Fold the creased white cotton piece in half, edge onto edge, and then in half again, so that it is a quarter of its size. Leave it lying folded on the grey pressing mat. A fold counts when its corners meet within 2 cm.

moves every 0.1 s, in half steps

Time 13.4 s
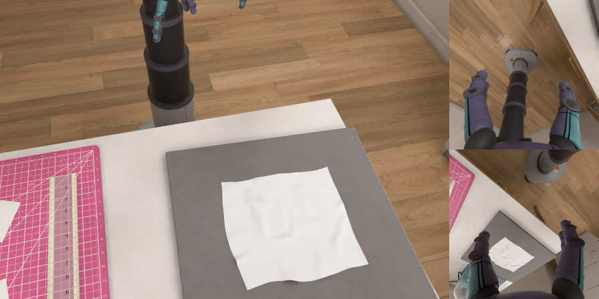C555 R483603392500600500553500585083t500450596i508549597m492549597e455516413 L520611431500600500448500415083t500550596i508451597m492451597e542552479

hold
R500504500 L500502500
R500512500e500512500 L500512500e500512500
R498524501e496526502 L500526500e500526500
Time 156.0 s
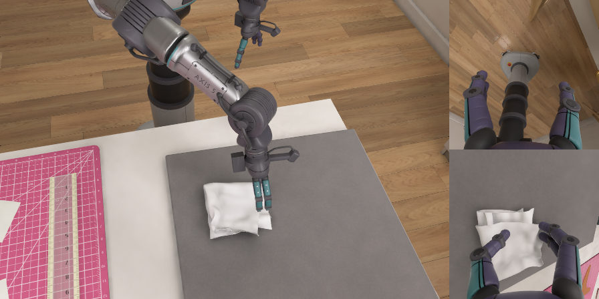C555 R522649331515592463510462408035t500477596i508523597m492523597e473595380 L520651431500600500448500415083t500550596i508451597m492451597e541592479

R505506502495484504500
R500504500497490504500
R500500500
hold
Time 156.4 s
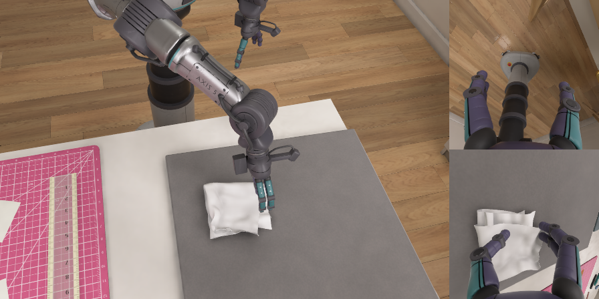C555 R522650331515592463517461410035t500477596i508523597m492523597e474595380 L520651431500600500448500415083t500550596i508451597m492451597e541592479

hold
R496508497
R496516495
R498520496
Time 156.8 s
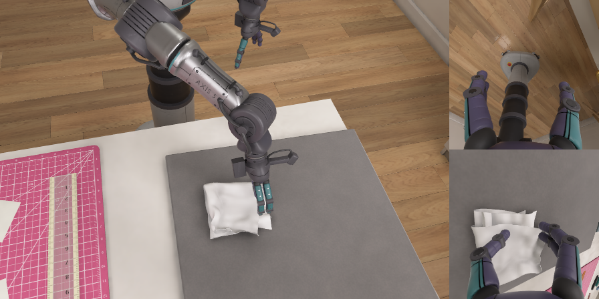C555 R522652331515592463517461410035t500477596i508523597m492523597e474596380 L520651431500600500448500415083t500550596i508451597m492451597e541592479

R500518500
R499514503
R497510504
R499506507
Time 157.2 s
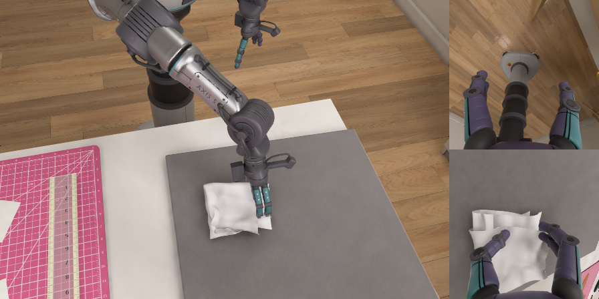C555 R522655331515592463516461410035t500477596i508523597m492523597e474598379 L520651431500600500448500415083t500550596i508451597m492451597e541592479

R501502513
R501500517
R500500518
R500498518
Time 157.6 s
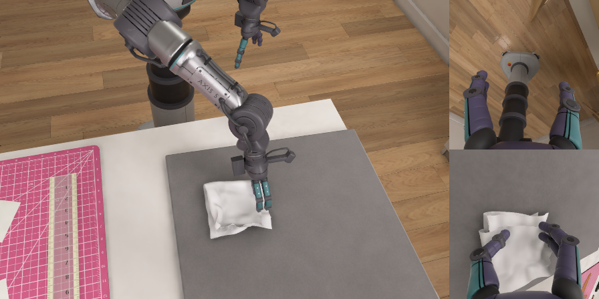C555 R522656335515592463517461410035t500477596i508523597m492523597e474595380 L520651431500600500448500415083t500550596i508451597m492451597e541592479

R499498521
R500498518
R500500513
R499500507
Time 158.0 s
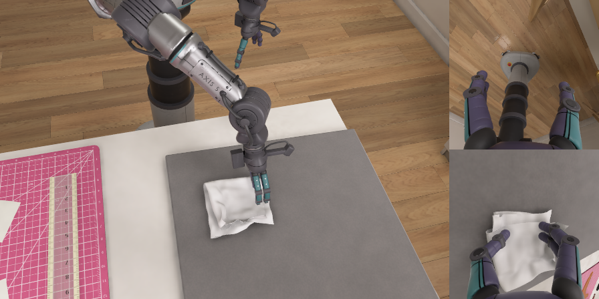C555 R522656338515592463517461410035t500477596i508523597m492523597e473592381 L520651431500600500448500415083t500550596i508451597m492451597e541592479

hold
hold
R500496500504502494500
R500490500507504490500
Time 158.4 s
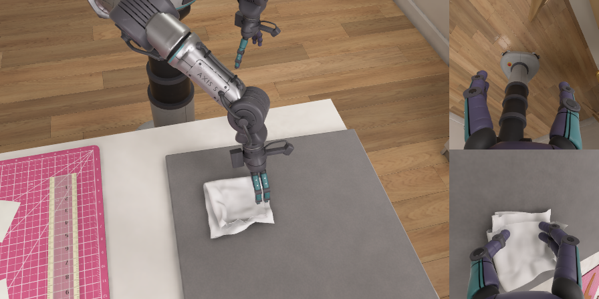C555 R522655338518592464514462409035t500477596i508523597m492523597e473592381 L520651431500600500448500415083t500550596i508451597m492451597e541592479

R500488500507506488500
R499490498509506487500
R498490496510506484500
R498490496512508483500
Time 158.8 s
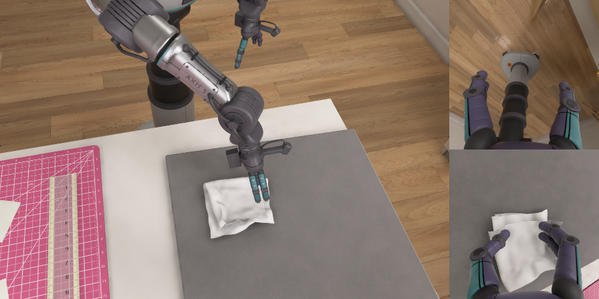C555 R522653338526592470506468406035t500477596i508523597m492523597e469591379 L520651431500600500448500415083t500550596i508451597m492451597e541592479

R499494498
hold
hold
R498498496507504490500t500504500i500496500m500496500
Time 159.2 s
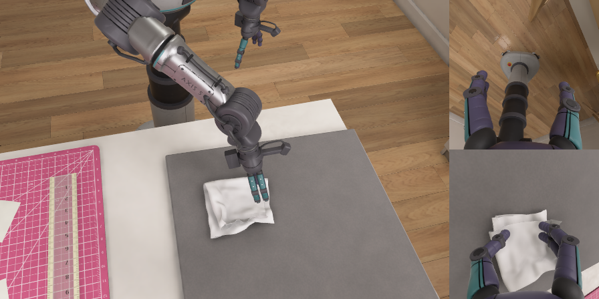C555 R522652337529592472503470405035t500477596i508523597m492523597e467592378 L520651431500600500448500415083t500550596i508451597m492451597e541592479

R497496493512508483500t500505500i500495500m500495500
R498496490513508481500t500505500i500495500m500495500
R498498490513510481500t500505500i500495500m500495500
R498500490513510481500t500504499
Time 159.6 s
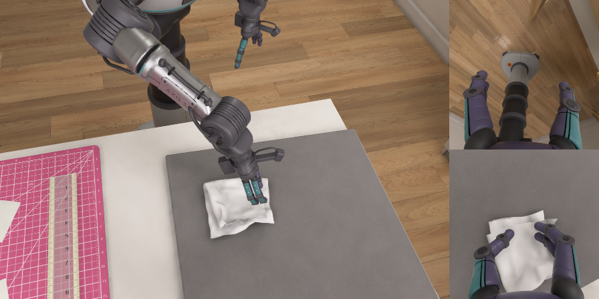C555 R522652335540589479492481402023t500483596i508517597m492517597e463594375 L520651431500600500448500415083t500550596i508451597m492451597e541592479

R498502490513508481500t500510497i500493498m500493498
R498502490513508481500t500501500i500499500m500499500
R498502490513508481500
R498500490512508483500
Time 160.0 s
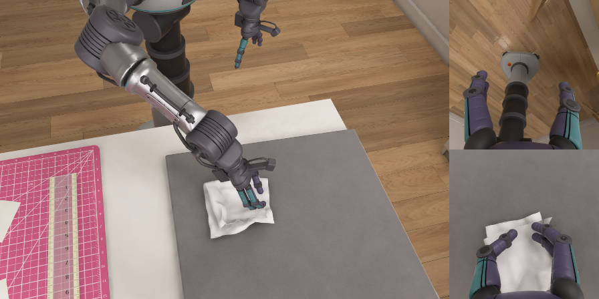C555 R521652333552584485484492402018t500485596i508515597m492515597e459598373 L520651431500600500448500415083t500550596i508451597m492451597e541592479

R498502492509506487500
R499502494507506488500
R499500494507506488500
R498500496
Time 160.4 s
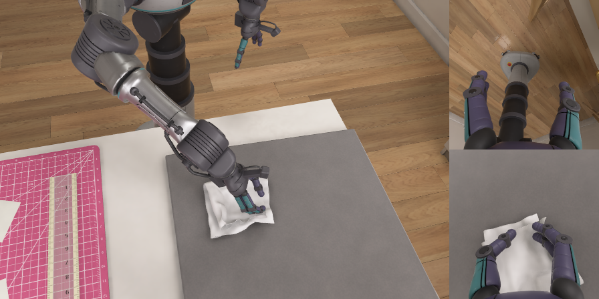C555 R521653332559580488479500402019t500485596i508515597m492515597e456601372 L520651431500600500448500415083t500550596i508451597m492451597e541592479

hold
hold
R501498497
R501500493
R500502491
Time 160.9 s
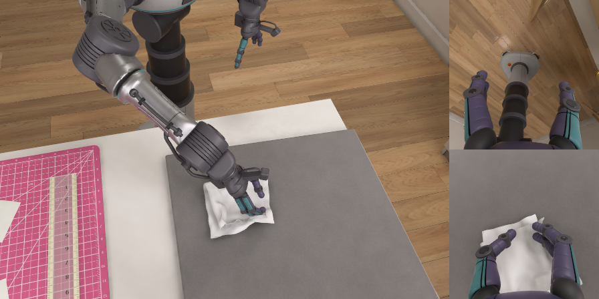C555 R521653331559580488480500402019t500485596i508515597m492515597e457602372 L520651431500600500448500415083t500550596i508451597m492451597e541592479

R502502490
R501502488
R501506488
R503506488
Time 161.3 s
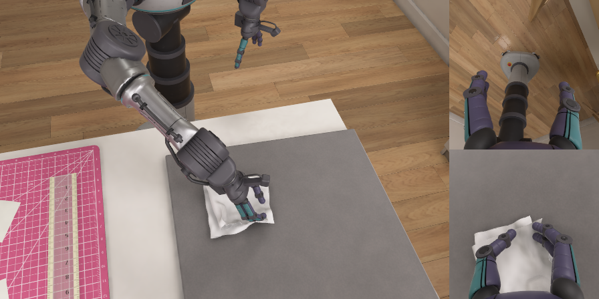C555 R522654328559580488480500402019t500485596i508515597m492515597e459605372 L520651431500600500448500415083t500550596i508451597m492451597e541592479

R503506488
R499506489
R499508494
R500508496
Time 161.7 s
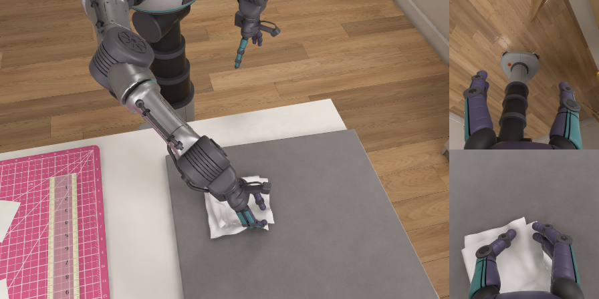C555 R522655326559580488480500402019t500485596i508515597m492515597e462608372 L520651431500600500448500415083t500550596i508451597m492451597e541592479

R500510496
R500510496
R499508498
R500506500
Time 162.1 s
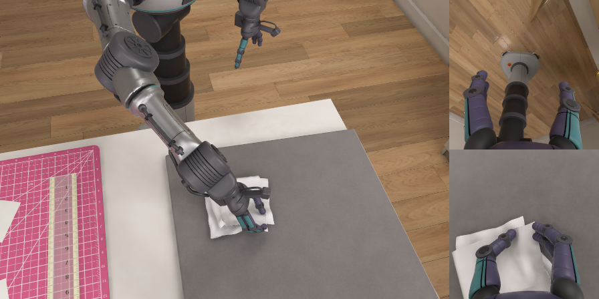C555 R522658325559580488480500402019t500485596i508515597m492515597e463610373 L520651431500600500448500415083t500550596i508451597m492451597e541592479

R500506500
R500504500
hold
R500502500
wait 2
Rt500502500i500498500m500499501
Rt500505500i500495500m500496501
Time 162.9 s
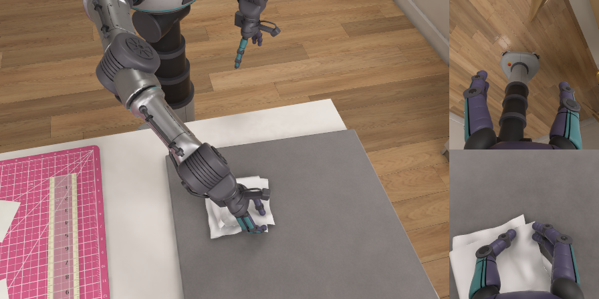C555 R522658325559580488480500402019t500485596i508515597m492514596e464611373 L520651431500600500448500415083t500550596i508451597m492451597e541592479

Rt500505500
Rt500505500i500495500m500495500
Rt500505500i500495500m500494500
Rt500505500i500495500
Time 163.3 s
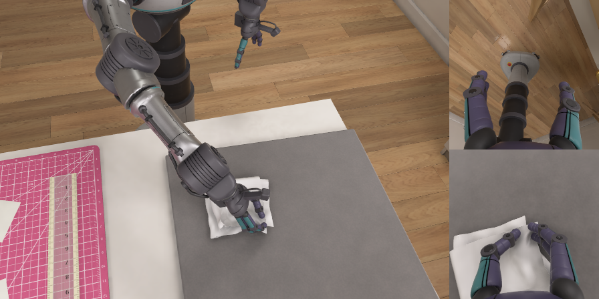C555 R522658325559580487480500402009t500491596i508509597m492513597e464611373 L520651431500600500448500415083t500550596i508451597m492451597e542592479

Rt500505500i500495500m500494500
Rt500505500i500495500m500493499
Rt500505500i500495500m500493499
Rt500506500i500494500m500493499
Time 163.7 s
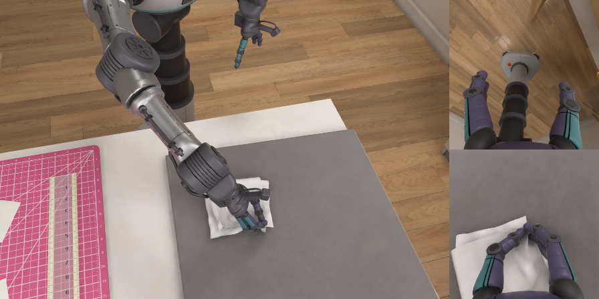C555 R522658325559580487480499402000t500496596i508504597m492509597e464611373 L520651431500600500448500415083t500550596i508451597m492451597e541592479

Rt500505500i500494500m500493500
Ri500494499
Rt500504499m500494500
Rm500492499
R502502504m500491498
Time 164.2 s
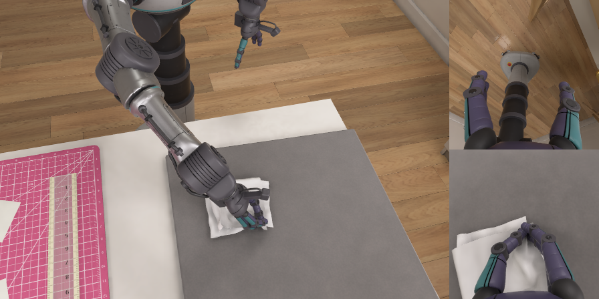C555 R522658325559580487479500402000t500498598i508502598m492506598e464611373 L520651431500600500448500415083t500550596i508451597m492451597e541592479

R502500504t500509496i500493497m500493497
R502498504t500515492i500488494m500488494
R500496504t500520487i500484491m500484491
R500494504t500518488m500485492
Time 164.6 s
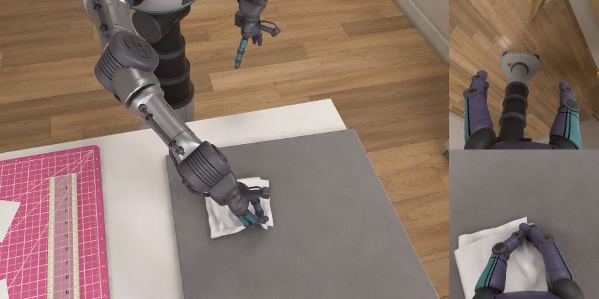C555 R522657325559580488480500402000t500500597i508498597m492504598e463610373 L520651431500600500448500415083t500550596i508451597m492451597e542592479

R499494507t500512493i500492496m500489495
R499494507t500509495i500496498m500491496
R500496509
R500498509
